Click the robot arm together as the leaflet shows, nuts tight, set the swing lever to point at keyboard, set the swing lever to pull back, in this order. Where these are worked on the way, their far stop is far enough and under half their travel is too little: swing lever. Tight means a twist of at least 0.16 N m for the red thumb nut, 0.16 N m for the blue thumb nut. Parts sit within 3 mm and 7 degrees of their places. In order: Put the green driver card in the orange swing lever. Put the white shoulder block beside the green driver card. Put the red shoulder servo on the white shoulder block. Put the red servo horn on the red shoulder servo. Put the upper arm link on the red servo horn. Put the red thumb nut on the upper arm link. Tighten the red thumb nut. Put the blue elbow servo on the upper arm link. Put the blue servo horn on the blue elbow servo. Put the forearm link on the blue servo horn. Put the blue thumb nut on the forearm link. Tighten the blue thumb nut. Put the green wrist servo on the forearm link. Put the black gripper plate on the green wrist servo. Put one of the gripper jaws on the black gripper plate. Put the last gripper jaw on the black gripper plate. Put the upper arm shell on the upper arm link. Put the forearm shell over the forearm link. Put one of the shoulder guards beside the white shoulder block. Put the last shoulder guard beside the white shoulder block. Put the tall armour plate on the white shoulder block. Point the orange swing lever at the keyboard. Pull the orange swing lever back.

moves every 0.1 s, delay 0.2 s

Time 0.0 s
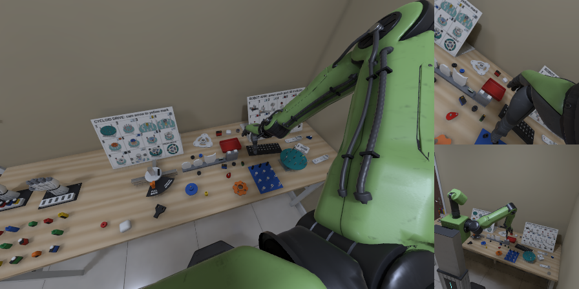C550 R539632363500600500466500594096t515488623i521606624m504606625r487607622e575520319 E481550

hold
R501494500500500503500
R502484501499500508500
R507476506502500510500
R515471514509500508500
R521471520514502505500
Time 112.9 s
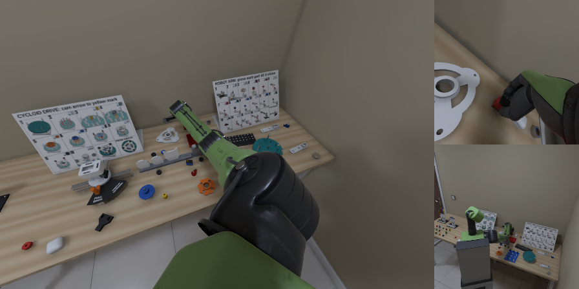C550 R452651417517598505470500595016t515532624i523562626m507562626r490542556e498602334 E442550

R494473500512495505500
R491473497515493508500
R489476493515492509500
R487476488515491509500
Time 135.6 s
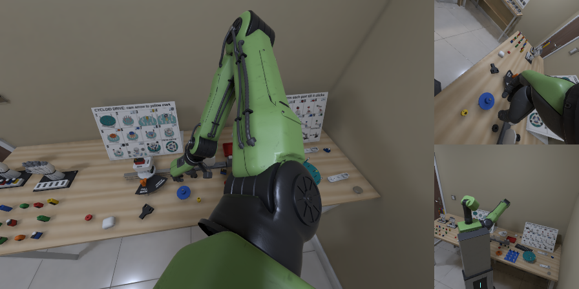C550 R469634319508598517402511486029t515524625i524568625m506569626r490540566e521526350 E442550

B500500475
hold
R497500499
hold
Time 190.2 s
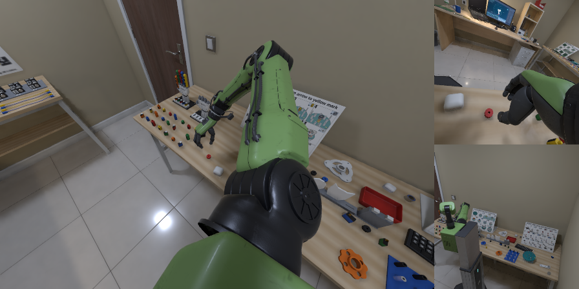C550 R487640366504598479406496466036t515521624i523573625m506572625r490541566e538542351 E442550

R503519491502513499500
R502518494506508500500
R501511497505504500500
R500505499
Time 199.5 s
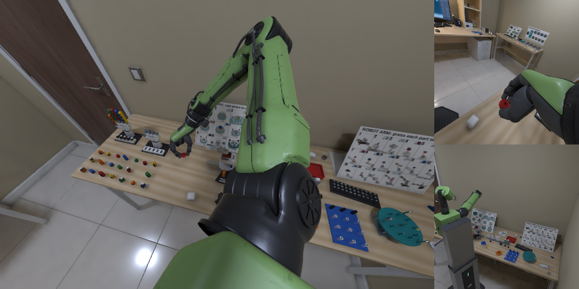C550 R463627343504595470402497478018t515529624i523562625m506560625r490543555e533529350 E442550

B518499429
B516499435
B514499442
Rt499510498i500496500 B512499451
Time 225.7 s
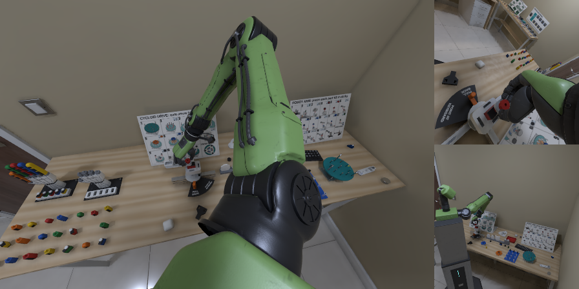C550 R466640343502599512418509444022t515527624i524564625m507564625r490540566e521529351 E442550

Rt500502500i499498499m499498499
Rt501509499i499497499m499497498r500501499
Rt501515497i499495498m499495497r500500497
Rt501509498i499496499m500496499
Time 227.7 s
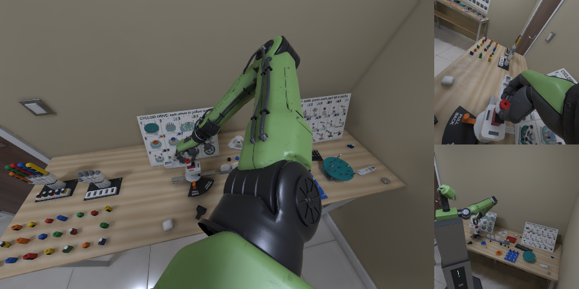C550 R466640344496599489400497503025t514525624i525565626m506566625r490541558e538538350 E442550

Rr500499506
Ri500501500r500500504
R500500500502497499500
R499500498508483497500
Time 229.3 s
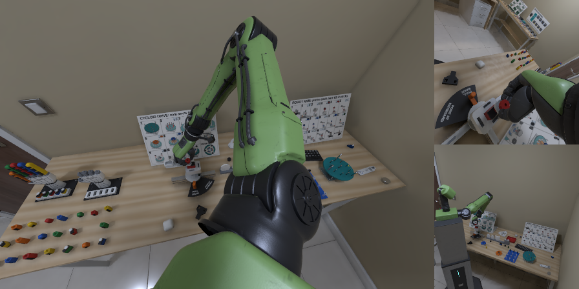C550 R466640343502599512418509444019t515528624i524561625m506562625r490540565e522529351 E442550

R500499501494523502500i499493498m500494498r500500497
R500499501492529502500t501512497r500500497
R500499502490530503500i498493498r500500497
R500500502488529503500t503513497m499493497r500500497
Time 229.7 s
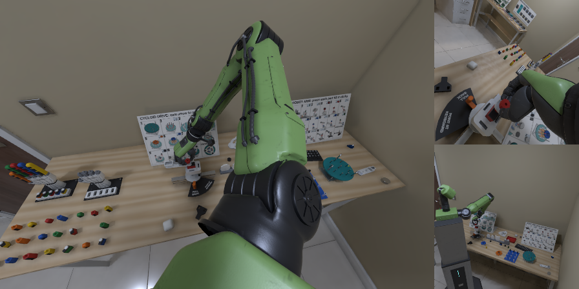C550 R466640343502600505405504468017t514530624i524561626m507562626r490540561e528532351 E442550

R500500502488526504500i498492498
R500500501492517503500r500501498
Rt502510497i499494498m500495498
Rt500504499i500498499m500498499r500500501
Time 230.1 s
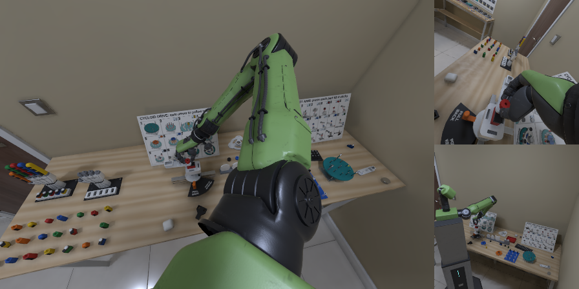C550 R466640343497599489400497503017t515530624i524561626m506562625r490540558e538537351 E442550

Rt500499500i500501500m500501500
Rt500498500i500503500m500503500
Rt500498500i500504500m500504500
Rt500497500i500505500m500505500
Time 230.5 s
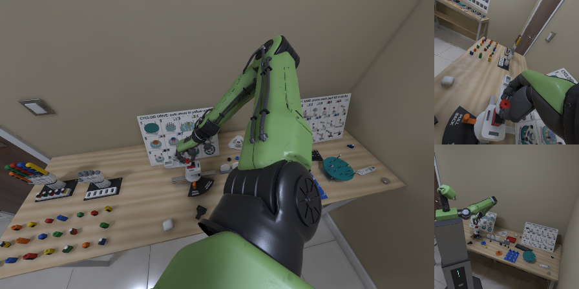C550 R466640343497599489400497503021t514528624i524563626m506563625r490540559e538537351 E442550

Rt500495500i500506500m500505500r500500503
Rt501497500r500500505
Rt501499500r500500505
Rr500500504
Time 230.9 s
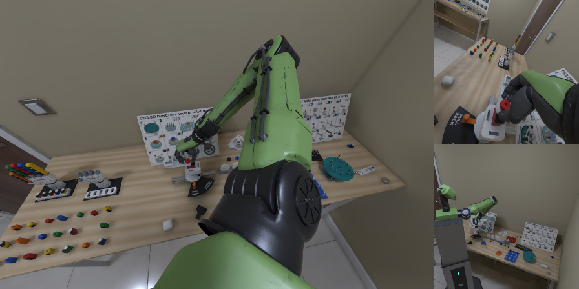C550 R466640343497599489400497503031t514523624i524569626m506569625r490540562e538537350 E442550

R500499500502497499500
R500499499508483497500
R499500497515467495500
R498500496516458496500
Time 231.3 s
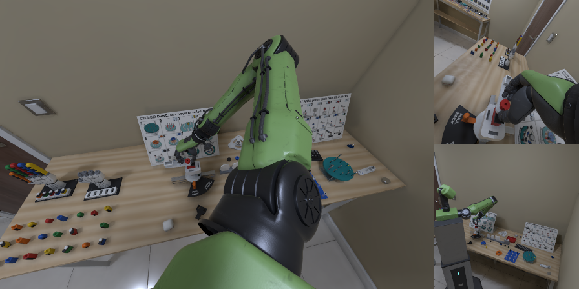C550 R466640344499600493400499494031t515524624i524570626m506570625r490540565e535536351 E442550

R498500497513459497500t500504500i500494500m500496500
R500500498507473498500t500505500i500493500m500495500
Rt500505500i500493499m500495500
R501500500t500499500i500493499m500495500
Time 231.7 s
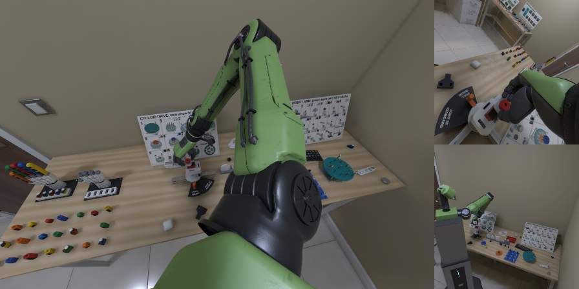C550 R466640343502599513417509445025t515527624i524565626m506567625r490540566e522529351 E442550

Rt500499500i500494500m500495500
Ri499500500m500497500
Rt500506499i499497499m500498499
Rt501512497i499495497m500496497r500500497
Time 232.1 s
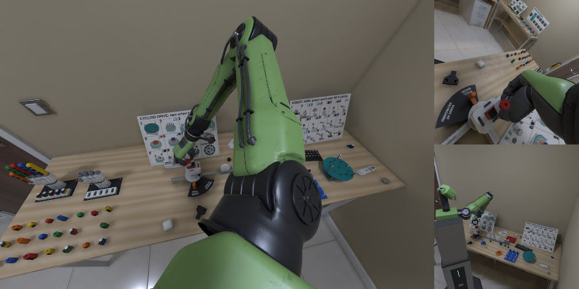C550 R466640343502599513418509444021t515526625i524562626m506562626r490540566e522529351 E442550

R500500501500502500500i499495498
R500500501497512501500t501509498r500500497
R499500501494523502500t500508498r500500497
R500499502491529503500
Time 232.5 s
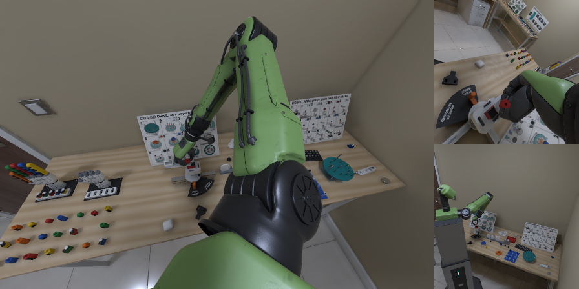C550 R466640343503599511414508449018t515529624i524562625m506562625r490540563e523529351 E442550

R500499502490530503500t501508498r500500497
R501500502489529503500
R500500502488526503500r500501497
R500500502492516503500
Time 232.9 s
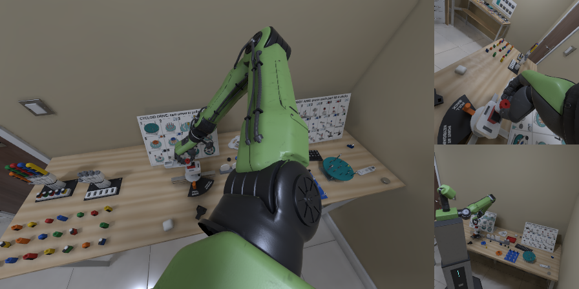C550 R466640343500600496401500489018t514530624i524562625m506563625r490540559e534535351 E442550

Rt502506499i499496499m500497499
R500500500500501500500t501502500i500499500m500499500r500499501
Rt500499500i500501500m500501500
R500500500500500500500t500498500i500502500m500502500
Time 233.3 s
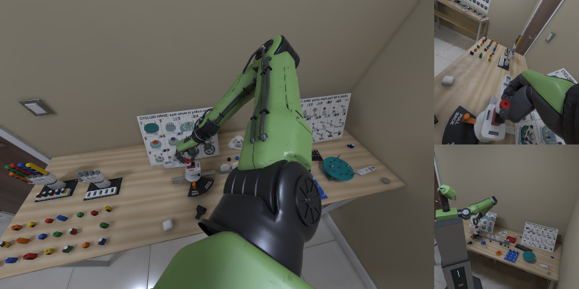C550 R466640344497599489400497503019t514529624i524562625m506563625r490541557e538537351 E442550

Rt500497500i500503500m500504500
Rt500496500i500504500m500504500
Rt500498500i500505500m500504500r500500502
Ri500504500r500500505
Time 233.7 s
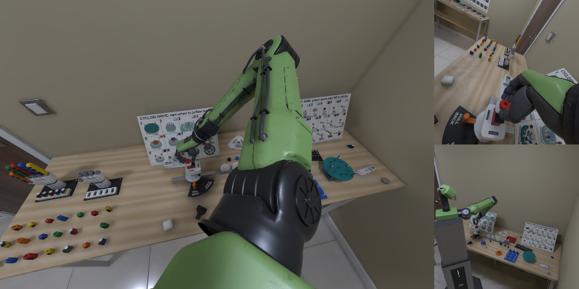C550 R466640344497599489400497503025t514526624i524565625m506567625r490540558e538537350 E442550

Rt501499500m500502500r500500505
Rr500500505
R500500499501497500500i500501500
R499500498508483497500
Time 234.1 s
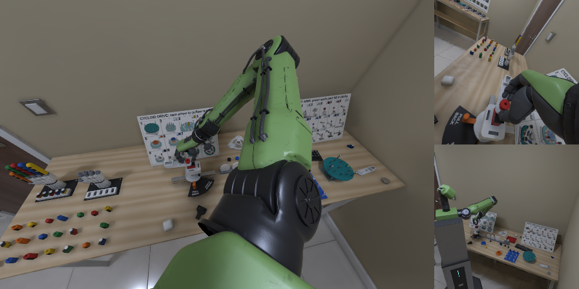C550 R466640344497599489400497503030t515524624i524569626m506569625r490540564e538537351 E442550

R499500497515467495500
R498500496516458496500
R498500497513459497500
R500500498507473498500r500500501
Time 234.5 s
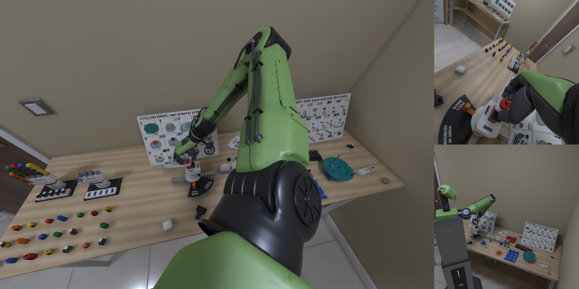C550 R466640343502600506407504465031t515524624i524570626m506570625r490540565e528532351 E442550

hold
R501500500
hold
hold
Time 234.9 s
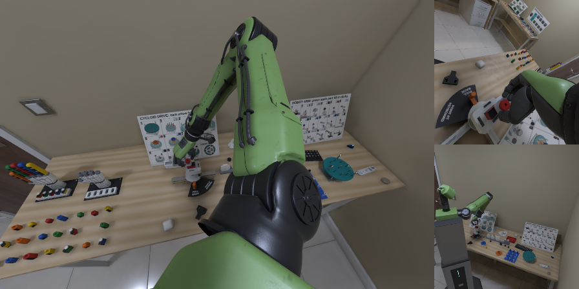C550 R466640343502599513418509444031t515524624i524570626m506570625r490540566e522529351 E442550

hold
Rt500504501i500495500m500496501
hold
Rt500505500i500494500m500495500
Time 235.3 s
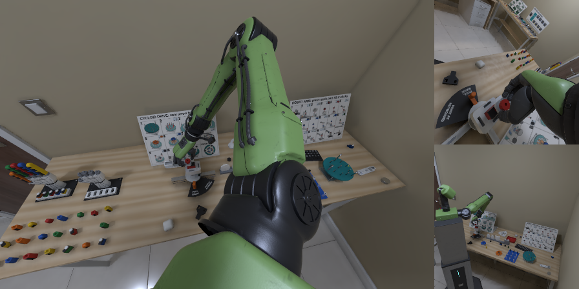C550 R466640343502599512417509444029t515525624i524569626m506569625r490540566e522529351 E442550

Rt500506500i500494500m500494500
Rt500506500i500494500m500494500
Rt500501499i500499499m500499499
Rt501507498i499497499m500497498r500500499
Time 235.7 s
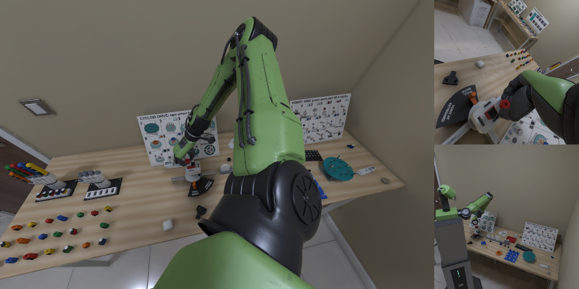C550 R466640343502599512417509444019t515529625i524562626m507563626r490540566e522529351 E442550

Rt501513496i499495498m499495497r500500497
Rt501516495i499493498m499493497
Rr500500497
R499499500499506500500i499492498r500500497
R499499501496518501500t501514496r500500497
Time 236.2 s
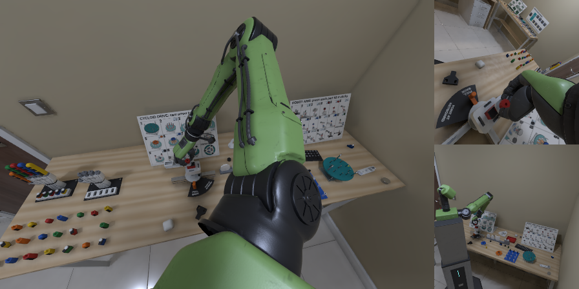C550 R466640343502599512417509444017t515530624i524562625m506563625r490540563e522529351 E442550

R499499501493527502500r500500497
R500499502491529503500
R500500502490529503500r500501497
R500500502488529503500
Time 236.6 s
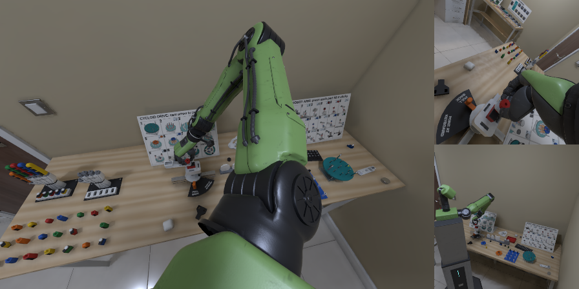C550 R466640343502600503404503473017t514530624i525561626m506562625r490540559e529532351 E442550

R500500502490522503500
R499500501495511502500r500501499
R499500500t501507498i499496499m500497499
Rt500499500i500499500m500499500r500500501
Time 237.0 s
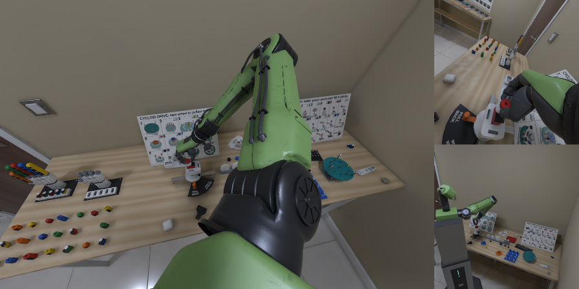C550 R466640343497599490400498503017t514530624i525561626m506562625r490541557e537537351 E442550

Rt500499500i500502500m500502500r500499501
Rt500498500i500503500m500503500
Rt500498500i500505500m500505500
Rt501496500i500508500m500505500r500500502
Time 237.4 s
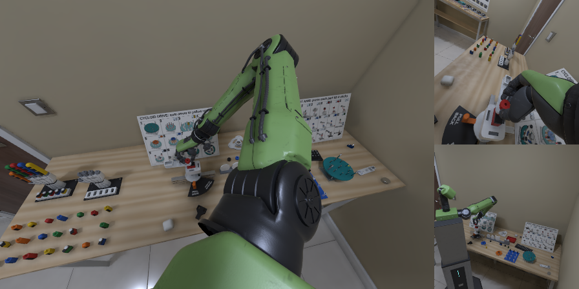C550 R466640344497599490400498503021t514527624i524563626m506564625r490541558e537537351 E442550

Rt501496500i500506500m500504500r500499505
Rt501498500i499503500r500499506
Rr500500505
hold
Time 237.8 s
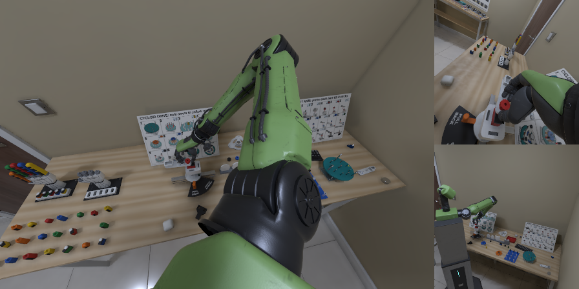C550 R466640344497599490400498503031t515523624i524570626m506569625r490540562e537537351 E442550

R500499499504491499500r500500502
R500499498511475497500
R499500497516462495500
R499500496515456496500
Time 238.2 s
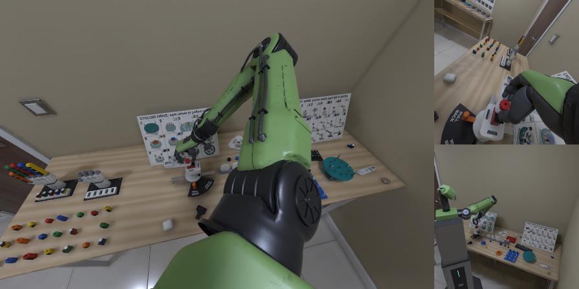C550 R466640343500600497401500487031t515523624i524570626m506569625r490540566e533535351 E442550

R499500497510465497500t500505500i500494499m501496500
R500500499504482499500
R501500500501495500500t500505500i500494500m500496500
Rt500499500i500496500m500496500
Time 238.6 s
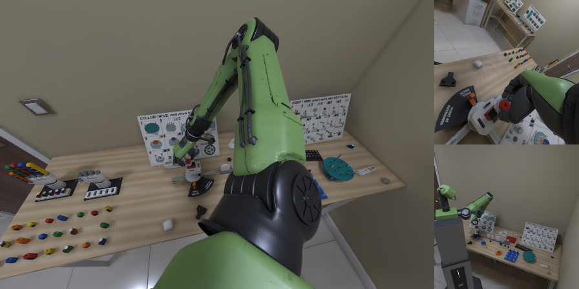C550 R466640343502599513417509444025t515526624i524565625m507566625r490540566e522529351 E442550

Rt500499500i500496500m500496500
Ri500500499m500498500
Rt500506499i500498499m500499499
Rt501512497i499496499m500497498r500500497
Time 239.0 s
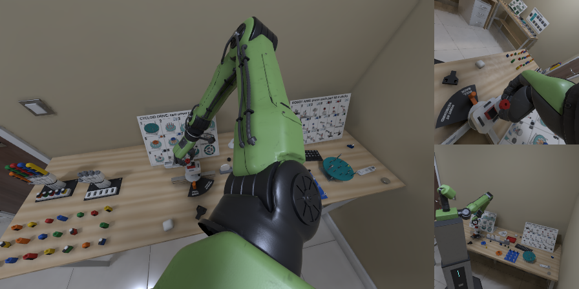C550 R466640343502599513418509444021t515526625i524562625m506563625r490540566e522529351 E442550

Rt501516496i499493499m500495498
Rt501513496i499493498r500500497
R499500500499506500500i499492498m499493498r500500497
R499500501496518501500r500500497
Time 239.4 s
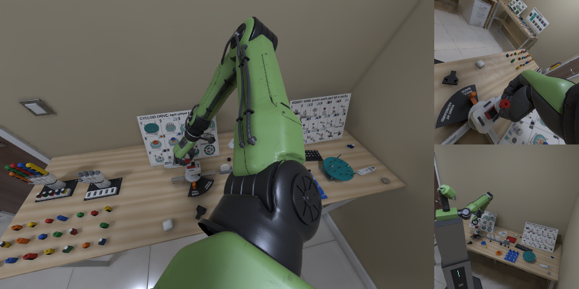C550 R466640343502599513417509444018t515530624i524562625m507563625r490540563e522529351 E442550

R500499502493527502500t501513497m500495498r500500497
R500499502491530503500r500500497
R500500502489529503500
R500500502488528503500r500501498
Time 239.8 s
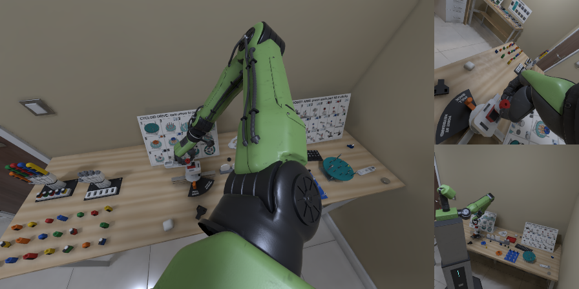C550 R466640343502600503404503473017t514530624i524561625m506562625r490540559e530532351 E442550

R500500502490522503500
R500500501495511502500
Rt502506499i499497499m500497499
Rt500499500i500499500m500499500r500499501
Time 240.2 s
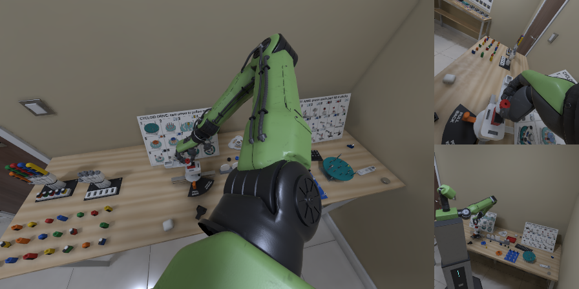C550 R466640344497599490400498503017t514530624i524561625m507563625r490541557e537537351 E442550

Rt500498500i500501500m500501500
Rt500498500i500503500m500503500
Rt500497500i500504500m500504500
Rt500496500i500507500m500505500r500500502
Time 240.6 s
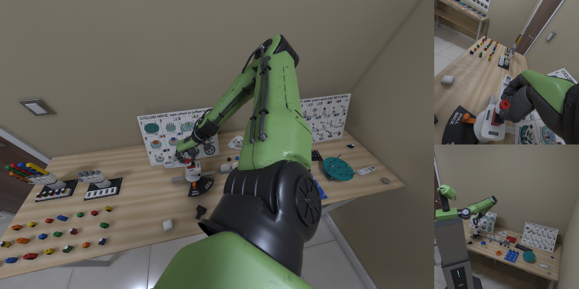C550 R466640344497599490400498503021t514527624i524563626m507564625r490540558e537537351 E442550

Rt501497500m500504500r500500505
Rr500500505
Rr500500505
hold
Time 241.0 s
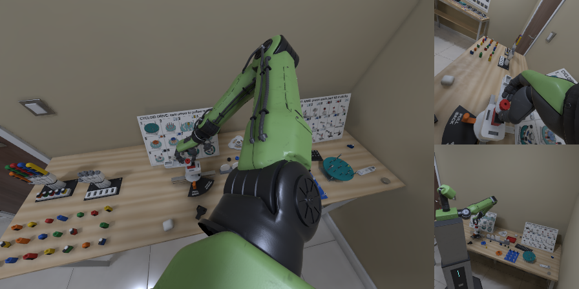C550 R466640344497599490400498503031t514524624i524569626m507569625r490540562e538537351 E442550

R500500499504491499500r500500502
R499500498511475496500
R498500497516462495500
R498500496515456496500
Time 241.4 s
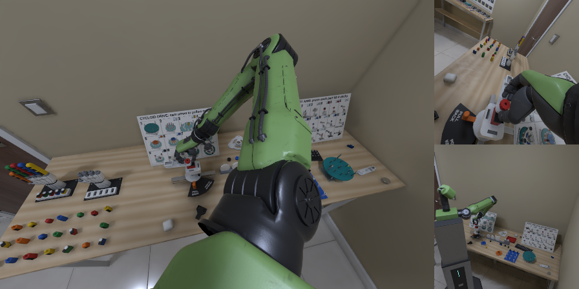C550 R466640343501600497401500487031t515524624i524570626m507569625r490540565e533535351 E442550

R499500497510465498500t500505500i500494500m499496500
R500499499504482499500
Rt500505500i500494500m500496500
R501500500t500499500i500494500m500496500
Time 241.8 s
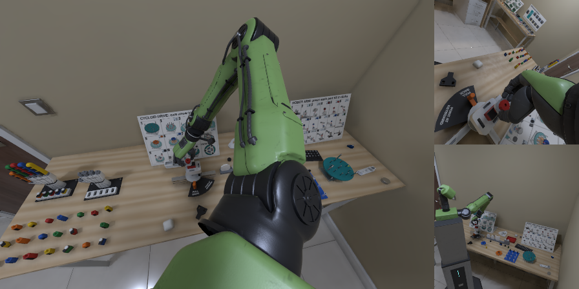C550 R466640343502599513417509444024t515526624i524565626m506566625r490540566e522529351 E442550

Ri500494500m500496501
Ri499499499m500496500
Ri499500499m500495500
Rt500501500i499498500m500499500
